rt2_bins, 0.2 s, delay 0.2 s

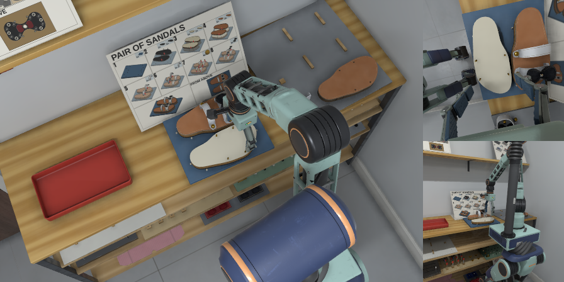R 404 -5 105, 0 0 -100, 100 4 0, 109. Base. Camera -124 277 1428, 38 -13 -92, -44 -90 -5

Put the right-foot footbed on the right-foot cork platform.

0 128 100 128 129 128 128 26 128 128 128
